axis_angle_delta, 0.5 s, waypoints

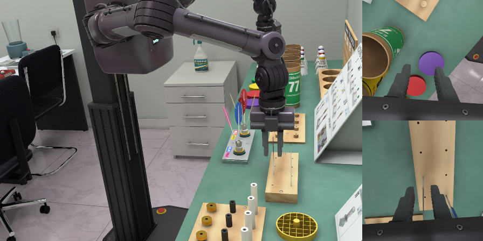R 565 -242 105, 0 -2 -100, 99 14 0, 24. L 426 307 206, 0 0 -100, -81 -59 0, 36. Camera 771 -1191 618, -41 83 -38, 91 40 -11

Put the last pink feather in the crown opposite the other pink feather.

right position: 0.0 0.0 -0.5; rotation: 0.37 -0.91 0.19 0.2; gripper: 0.0
left position: -0.1 0.0 0.0
